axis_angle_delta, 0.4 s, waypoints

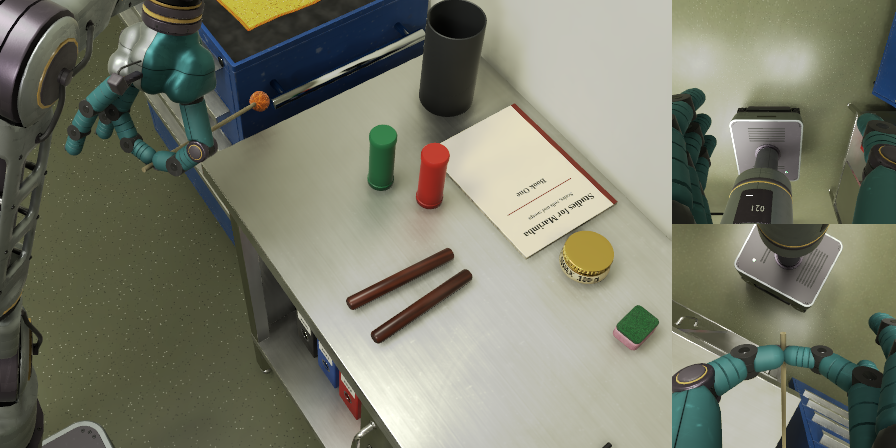R 232 -536 546, -19 38 -90, 88 48 2, 0, tips 0 -14 208, 37 124 232, 0 11 211, -37 124 232. L 698 -126 434, 0 0 -100, 0 -100 0, 202, tips 0 120 232, 37 -117 234, 0 -117 234, -37 -117 234. Camera -630 -329 1605, 48 -30 -83, -54 -84 -1

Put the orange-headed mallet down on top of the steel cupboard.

right position: -2.9 -14.9 -5.2; rotation: -0.38 -0.49 -0.78 18.6; thumb: 0.0 1.2 -0.7; middle: 0.0 -2.2 -1.5; ring: 0.0 0.1 0.0
left position: 0.0 0.0 0.0
